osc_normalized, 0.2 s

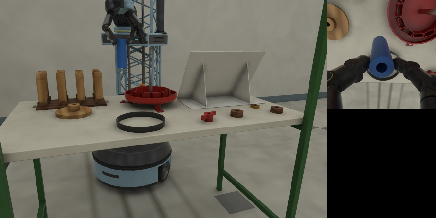R 644 357 1051, -2 3 -100, -70 71 3, 34, tips 0 -30 176, 30 95 176, 0 27 178, -30 95 176. Base. Camera 1555 971 1063, -87 -40 -28, -42 91 2

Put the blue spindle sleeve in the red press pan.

[-0.278, 0.084, 0.191, 0.000, 0.000, 0.000, 0.75, 0.000, 0.000, 0.000, 0.000, 0.000, 0.000, 0.000, 0.000, 0.000, 0.000, 0.000, 0.000, 0.000, 0.000, 0.000]
